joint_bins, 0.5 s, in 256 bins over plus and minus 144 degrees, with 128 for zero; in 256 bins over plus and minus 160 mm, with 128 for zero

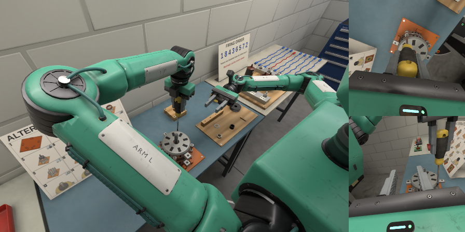R joints 67 58 -75 121 -20 41 96, 436 -64 238, -21 98 -5, 98 21 0, 42. L joints 121 25 -109 105 -63 80 3, 513 59 244, -1 2 -100, -94 -33 0, 31. Torso joints 636. Base. Camera 112 369 700, 57 -41 -71, -58 -82 1

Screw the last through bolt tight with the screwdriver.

128 128 128 128 128 128 128 98 134 126 120 128 134 121 180 1 128 128 128 128
